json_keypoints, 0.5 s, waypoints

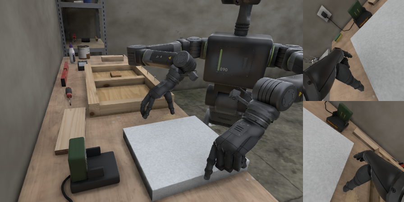R 487 -217 61, 3 2 -100, 71 -71 0, 96, tips 15 -12 123, 21 106 124, 4 106 125, -13 107 122, -28 104 102. L 686 61 63, 8 9 -99, -75 67 -1, 72, tips 15 12 123, 15 -105 124, 6 -44 74, -10 -40 67, -21 -39 60. Camera 1122 49 426, -82 -39 -41, -44 90 3
{"right": {"points": [483.8, -219.8, 181.4, 446.2, -176.2, 61.2, 528.2, -258.3, 61.7], "thumb": [15.0, -12.0, 123.1], "index": [21.1, 105.6, 124.2], "middle": [4.0, 106.3, 125.3], "ring": [-12.5, 106.7, 121.6], "little": [-28.1, 104.4, 102.2]}, "left": {"points": [675.7, 50.7, 181.8, 651.6, 91.8, 62.4, 720.1, 30.5, 62.9], "thumb": [15.1, 12.3, 123.0], "index": [15.2, -105.4, 123.7], "middle": [6.1, -43.7, 74.2], "ring": [-9.7, -39.7, 66.6], "little": [-21.4, -38.9, 59.9]}}

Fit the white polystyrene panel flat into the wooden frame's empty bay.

{"right": {"points": [488.5, -214.8, 162.4, 450.9, -171.3, 42.2, 532.9, -253.3, 42.7]}, "left": {"points": [671.7, 45.9, 162.9, 647.7, 86.4, 43.4, 716.4, 25.8, 44.1], "thumb": [15.0, 12.0, 123.1], "index": [15.0, -105.7, 124.2], "middle": [6.0, -43.7, 74.1], "little": [-20.8, -39.4, 61.0]}}
